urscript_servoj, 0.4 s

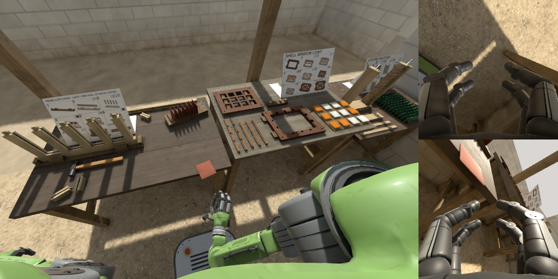R joints -91 -49 55 47 66 125 -62, 313 -131 759, 93 -33 -15, -5 -53 85, 25, tips 19 -21 147, 18 20 147, -18 20 147, -18 -20 146. L joints 72 18 16 63 146 107 -60, 243 692 755, 5 14 -99, 70 70 13, 50, tips 18 33 147, 18 -33 146, -18 -33 146, -18 33 147. Torso joints 699. Base. Head -14 53. Camera 103 -16 1538, 59 -15 -80, -24 -97 0
servoj([-1.5837, -0.8509, 0.9550, 0.8162, 1.1462, 2.1787, -1.0831]) # right
rq_move(205) # right
set_thumb([0.019, -0.021, 0.147]) # right
set_index([0.018, 0.020, 0.147]) # right
set_middle([-0.018, 0.020, 0.147]) # right
set_ring([-0.018, -0.020, 0.146]) # right
servoj([1.2535, 0.3125, 0.2725, 1.1023, 2.5505, 1.8629, -1.0551]) # left
rq_move(154) # left
set_thumb([0.018, 0.033, 0.147]) # left
set_index([0.018, -0.033, 0.146]) # left
set_middle([-0.018, -0.033, 0.146]) # left
set_ring([-0.018, 0.033, 0.147]) # left
set_torso([0.699])
set_base([0.000, 0.000, 0.0000])
set_head([-0.2469, 0.9188])

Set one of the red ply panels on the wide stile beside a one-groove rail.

servoj([-1.3120, -0.8550, 0.8323, 0.7601, 0.9003, 1.6701, -1.0037]) # right
rq_move(203) # right
set_index([0.018, 0.021, 0.147]) # right
set_middle([-0.018, 0.021, 0.147]) # right
set_ring([-0.018, -0.021, 0.146]) # right
servoj([1.2543, 0.3141, 0.2715, 1.1005, 2.5517, 1.8618, -1.0553]) # left
set_base([0.000, 0.000, -0.0002])
